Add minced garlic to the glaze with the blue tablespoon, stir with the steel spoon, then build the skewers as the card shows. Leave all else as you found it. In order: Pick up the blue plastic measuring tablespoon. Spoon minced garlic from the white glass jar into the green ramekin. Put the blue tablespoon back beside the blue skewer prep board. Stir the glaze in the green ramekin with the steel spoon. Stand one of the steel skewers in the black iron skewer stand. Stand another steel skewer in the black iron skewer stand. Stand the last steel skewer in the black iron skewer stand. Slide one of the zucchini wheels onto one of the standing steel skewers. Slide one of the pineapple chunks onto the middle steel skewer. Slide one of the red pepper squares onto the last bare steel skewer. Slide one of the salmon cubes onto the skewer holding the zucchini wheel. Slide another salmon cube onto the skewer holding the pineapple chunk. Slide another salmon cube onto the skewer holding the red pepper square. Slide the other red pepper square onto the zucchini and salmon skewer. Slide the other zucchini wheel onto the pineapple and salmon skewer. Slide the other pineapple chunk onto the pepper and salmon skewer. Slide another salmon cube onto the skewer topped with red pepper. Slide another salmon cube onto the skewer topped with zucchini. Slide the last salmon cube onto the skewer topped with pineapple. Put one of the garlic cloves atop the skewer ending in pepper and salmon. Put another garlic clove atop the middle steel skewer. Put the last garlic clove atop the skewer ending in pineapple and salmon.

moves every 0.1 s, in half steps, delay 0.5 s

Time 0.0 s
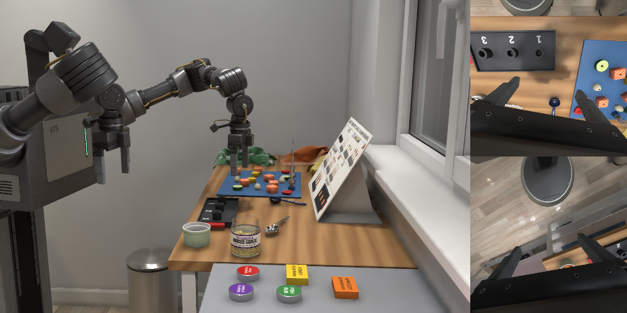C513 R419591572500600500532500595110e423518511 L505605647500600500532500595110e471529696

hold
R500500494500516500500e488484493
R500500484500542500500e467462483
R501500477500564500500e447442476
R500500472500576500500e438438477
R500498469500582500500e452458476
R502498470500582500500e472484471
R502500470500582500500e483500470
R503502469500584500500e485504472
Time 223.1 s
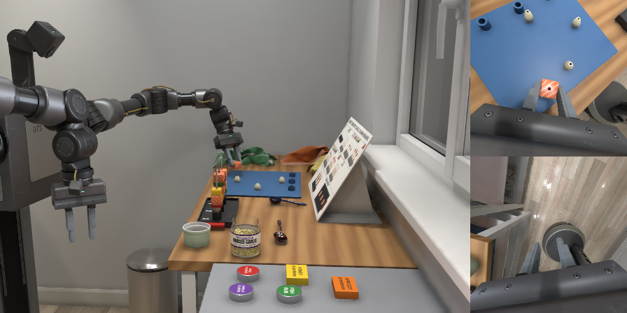C513 R413612516500600500411500455032e378523470 L503619731530585457418500442031e421558751

L499470395497480500500
L499470395498480499500
L499468395500480500500
L499468392500480500500
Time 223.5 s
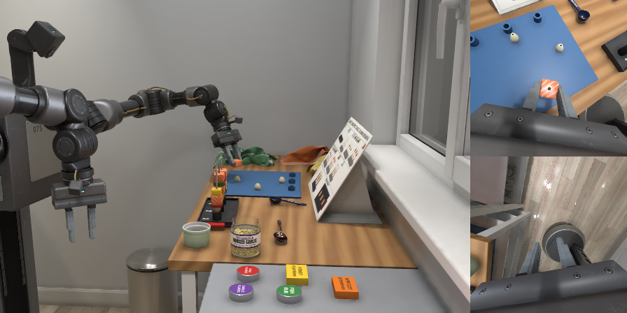C513 R413612516500600500411500455032e378523470 L503612707537585463429501430031e420557751

L499468392500480500500e561440439
L499468395500480500500e562436429
L499466395499480502500e561434418
L498468394499480502500e560436407
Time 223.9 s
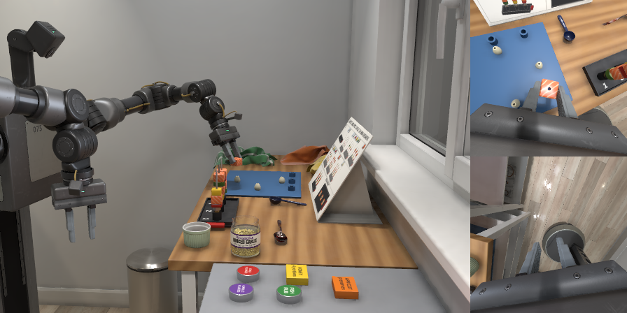C513 R413612516500600500411500455032e378523470 L503605685543585468440500420031e429550745

L498468394500480500500e556438398
L498468394500480500500e550440391
L492470394500480500500e542442384
L485472396498480499500e527434377
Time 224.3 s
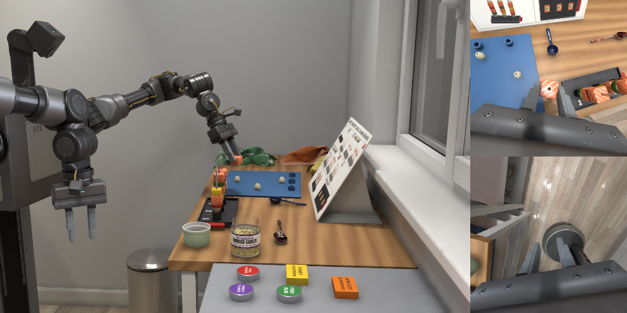C513 R413612516500600500411500455032e378523470 L503599663547585475452501412031e442537730

L475474396498478499500e513426373
L465476398500478500500e498424365
L456480403500478500500e487432366
L449484408500480500500e476436370
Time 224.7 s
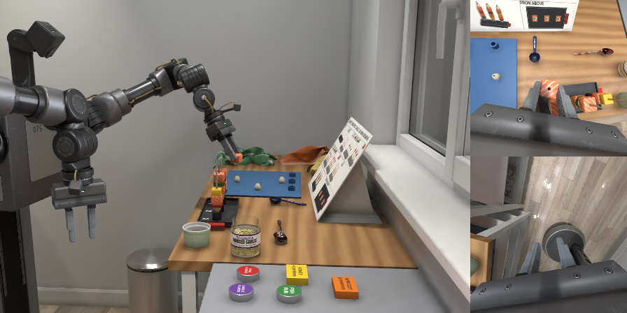C513 R413612516500600500411500455032e378523470 L502593641549585482465500406031e452525708

L452488423500482500500e469448388
L461492444500486500500e474466416
L476496469
hold
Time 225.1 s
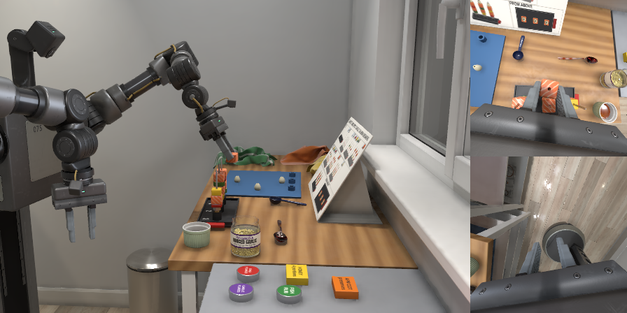C513 R413612516500600500411500455032e378523470 L497587620552585489480500402031e453510681

L500500500
hold
L500500500
L498510499
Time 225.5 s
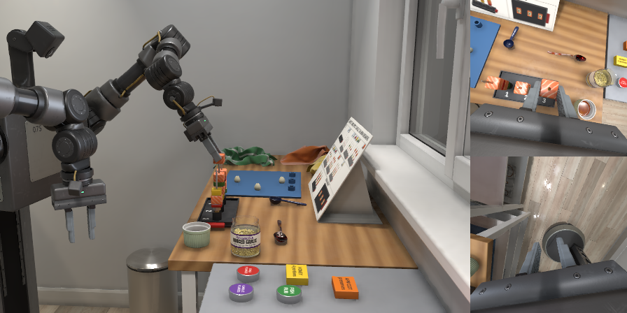C513 R413612516500600500411500455032e378523470 L488585605553585496492500400031e448502663

L500522500
L502528501
L502528501
L500536500
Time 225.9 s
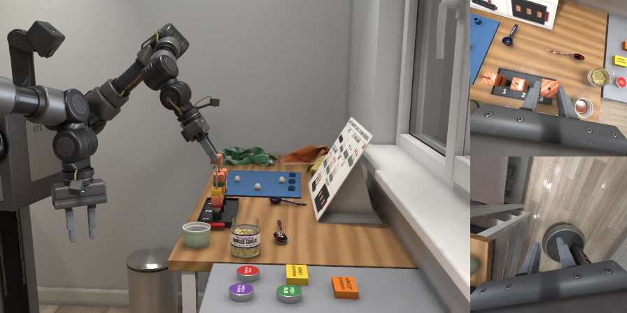C513 R413612516500600500411500455032e378523470 L487585605553585495492500400031e448502663

L497546500
L500554500
L500556500
L500544500
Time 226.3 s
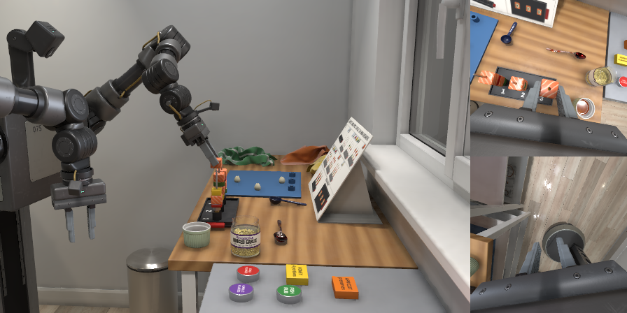C513 R413612516500600500411500455032e378523469 L488590604553585495492500400031e450505662

L499526502
L499510502
hold
L500500500
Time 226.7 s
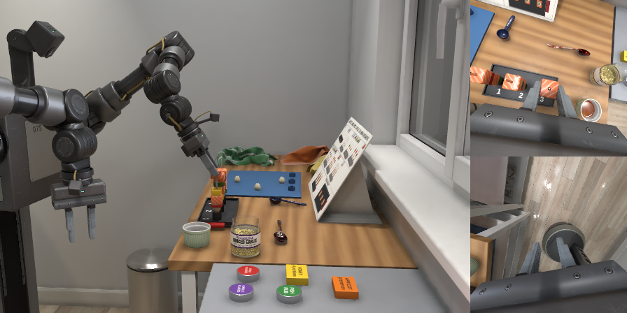C513 R413612516500600500411500455032e378523469 L487599604553585496492500400031e455511659

hold
L500500500500498500515
L500500500500498500514e495494496
L500500500500500500500
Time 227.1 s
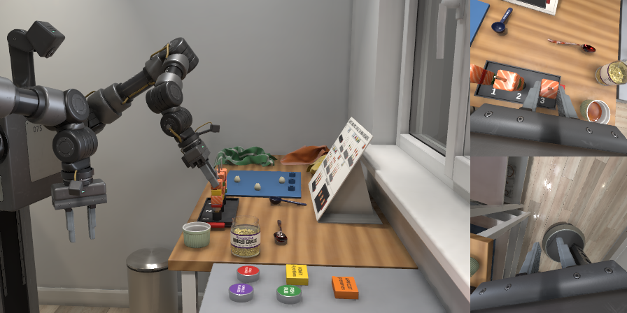C513 R413612516500600500411500455032e378523469 L487604605553585495492500400031e456513658

hold
hold
hold
L500494500
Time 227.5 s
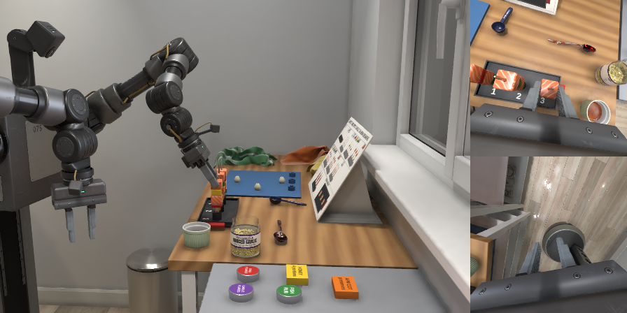C513 R413612516500600500411500455032e378523469 L487604604553585496492500400031e456513658

L500464500
L500430503
L504406514500498500500
L510406532500494500503
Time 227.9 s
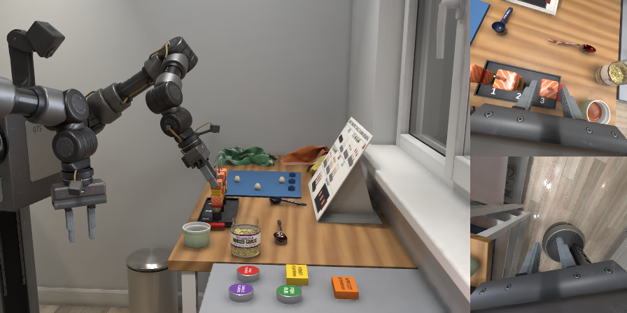C513 R413612516500600500411500455032e378523469 L487605604553585496492500400045e455512658

L524436565500486500500e475468558
L538472592500482500494e489488569
L542510606502480501500e505512572
L542534606500478500493e515528570
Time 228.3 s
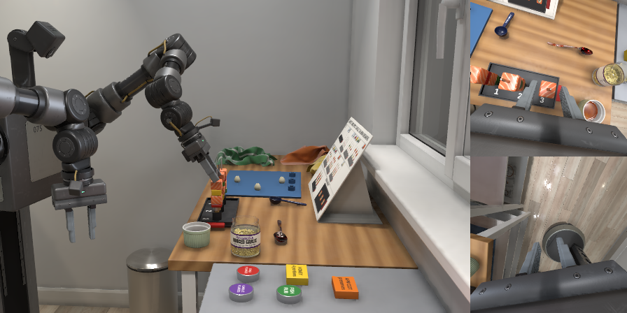C513 R413612516500600500411500455032e378523469 L488595605553585496492500400045e451506662

L540544602500478500500e515534563
L539546603500478500500e514536564
L537546602500480500500e513538563
L538546605500480500500e510540560
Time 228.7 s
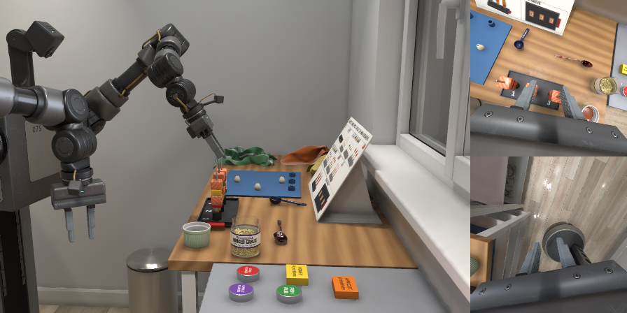C513 R413612516500600500411500455032e378523469 L493584619553585501502500400048e449503676

L539546603501480498500
L537546602501478498497
L537544599500480500507
L539544600500480500500
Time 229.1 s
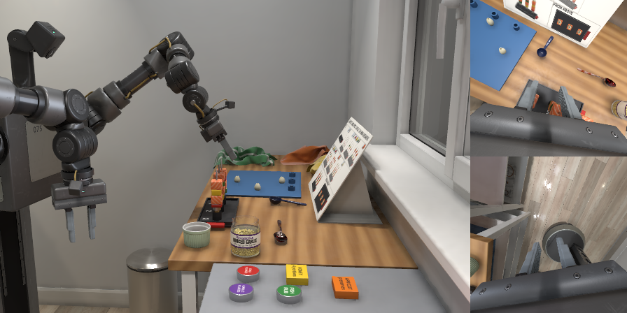C513 R413612516500600500411500455032e378523469 L500592638552585508515500401041e451509686

L537548599500480500500
L537550593501480498500e504556545
L530556570501486498500e509560536
L522556542501492498500e512560523
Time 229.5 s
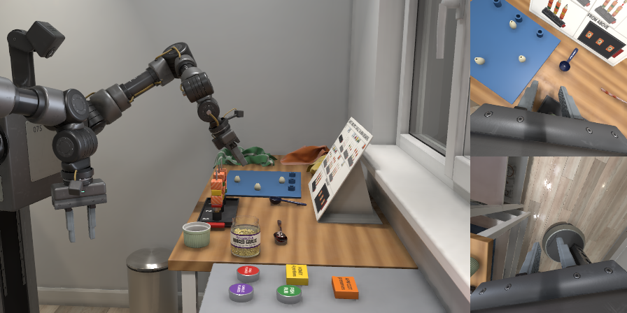C513 R413612516500600500411500455032e378523469 L509603662550585517532500405041e453520702

L514536517500498500503e508538512
L505514504500500500500e503518505
hold
L496498499501500498496
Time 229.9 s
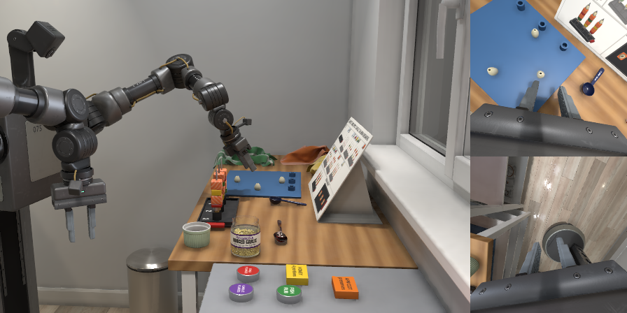C513 R413612516500600500411500455032e378523469 L517613681547585523544500410038e454531711

hold
L500500500500500500500
hold
hold
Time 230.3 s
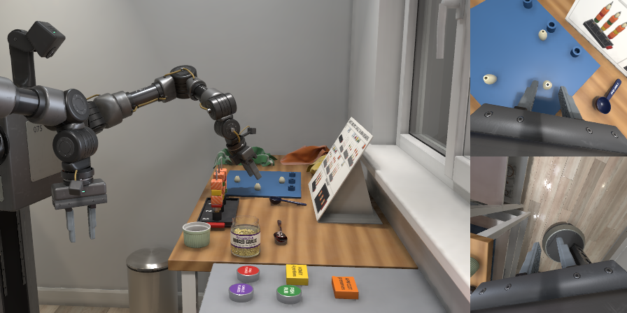C513 R413612516500600500411500455032e378523469 L520619685547585524546500411041e455536713

hold
L506524502
L513546506
L515556507e512548505
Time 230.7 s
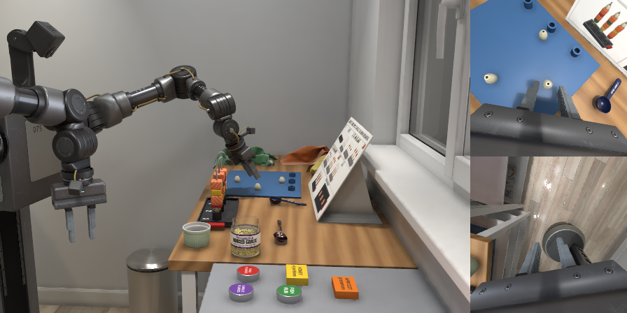C513 R413612516500600500411500455032e378523469 L519619685547585525546500411037e455536713

L512546507
L506528505
hold
hold
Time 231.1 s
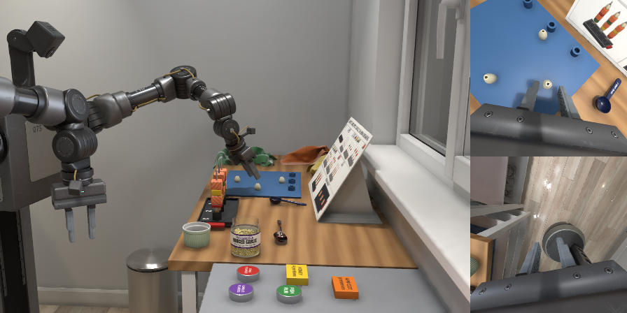C513 R413612516500600500411500455032e378523469 L520622685547585525546500411037e456539712

L498498499500500500482
hold
hold
hold
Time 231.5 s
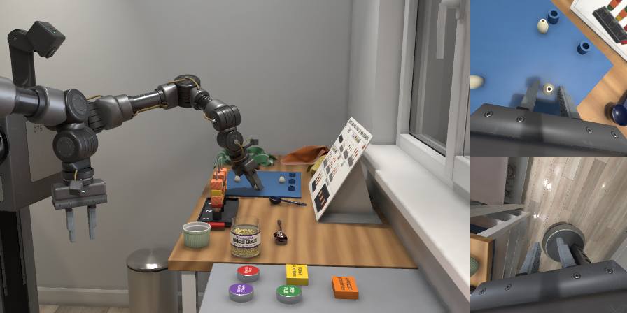C513 R413612516500600500411500455032e378523469 L522630686547585525546500411037e457545713

hold
hold
L498494499500500500496
L495468493500502500500
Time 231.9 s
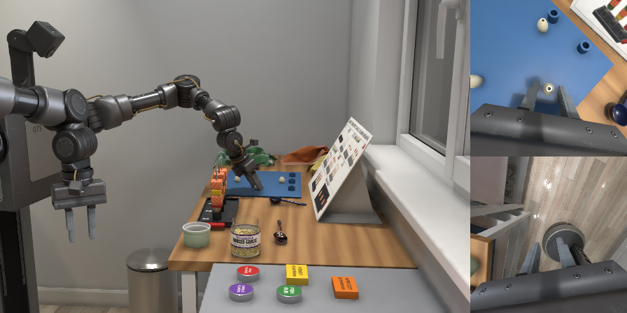C513 R413612516500600500411500455032e378523469 L522630686547585525546500411024e457545713

L489440483500506500500
L474424463500514500500
L459422443500522500500
L452426433500526500500
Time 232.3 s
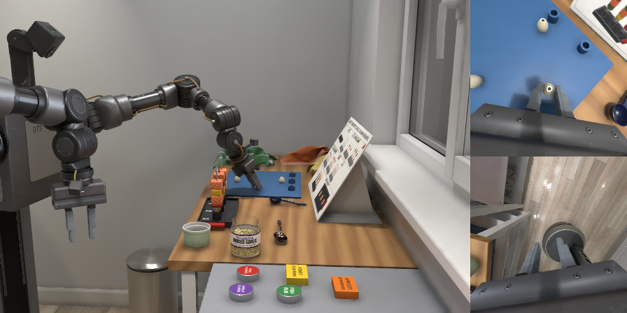C513 R413612516500600500411500455032e378523469 L522630686547585525546500411023e457544713

L450426429500526500500e483436486
L450426429499526502500e480426478
L450426429500526503500e480432478
L448428428500526503500e481442479
